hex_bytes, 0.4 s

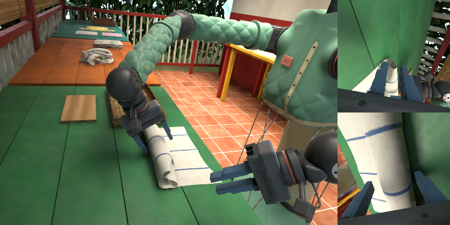R 6 384 578, 47 87 13, -84 49 -23, 75. L 139 322 357, -82 54 19, -53 -84 12, 22. Camera 1226, 5 44 90, 99 -11 0

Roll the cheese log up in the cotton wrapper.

7FA80981C8E78067FF593800800800800800800CCE
